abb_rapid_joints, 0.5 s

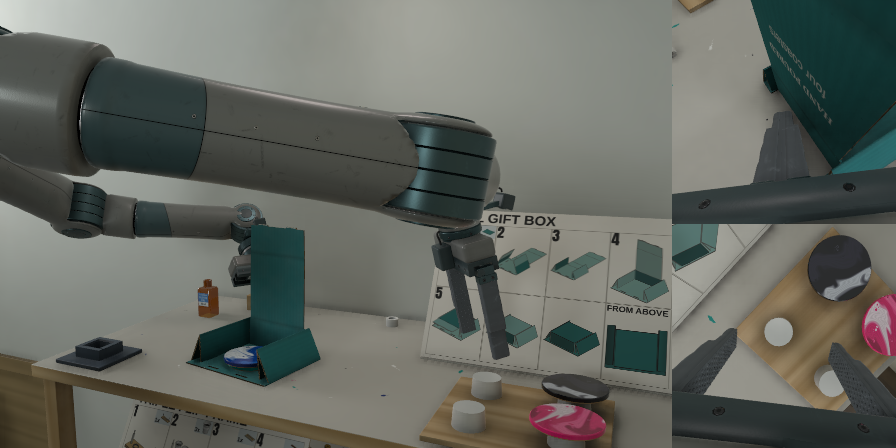R joints 76 44 -83 84 -113 83 -106, 727 -356 107, 20 -13 -97, -54 -84 0, 112. L joints 59 27 -67 68 105 -71 104, 666 57 42, -16 -69 -71, -97 22 0, 0. Torso joints 747. Base. Camera -81 -884 421, 68 72 -15, 73 -69 -1
T_ROB_R: MoveAbsJ [76.1,43.8,-82.6,83.9,-112.9,82.7,-106.1], vmax, fine, tool0;
T_ROB_R: g_MoveTo 112.5;
T_ROB_L: MoveAbsJ [58.6,27.1,-67.0,67.6,105.1,-70.9,103.6], vmax, fine, tool0;
T_ROB_L: g_MoveTo 0.0;
Set_torso [746.9];
Set_base [0.0,0.0,0.0];

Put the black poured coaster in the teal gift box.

T_ROB_R: MoveAbsJ [76.7,42.1,-81.2,59.3,-109.5,75.9,-126.8], vmax, fine, tool0;
T_ROB_L: MoveAbsJ [58.6,27.2,-67.0,67.7,105.1,-70.9,103.6], vmax, fine, tool0;
T_ROB_L: g_MoveTo 0.4;
Set_base [0.0,-0.1,0.0];
